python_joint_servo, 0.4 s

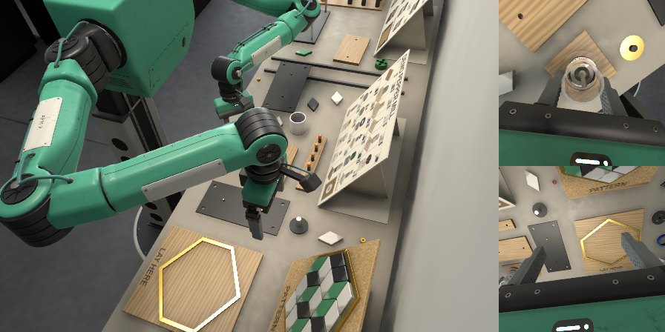R joints 96 63 -89 102 -86 96 -141, 572 -384 301, 0 0 -100, 0 -100 0, 110. L joints 61 23 -99 132 46 -87 59, 319 0 72, 13 -16 -98, -77 -64 0, 51. Torso joints 773. Base. Camera 764 -790 975, -31 57 -77, 92 37 -10
right.servo_j([1.670, 1.100, -1.548, 1.774, -1.506, 1.670, -2.464])
right.gripper.move(0.110)
left.servo_j([1.060, 0.404, -1.724, 2.296, 0.805, -1.519, 1.035])
left.gripper.move(0.051)
torso.move(0.773)
base.move(0.000, 0.000, 0.000)

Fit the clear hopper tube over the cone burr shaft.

left.servo_j([1.048, 0.398, -1.734, 2.280, 0.787, -1.510, 1.032])
left.gripper.move(0.041)
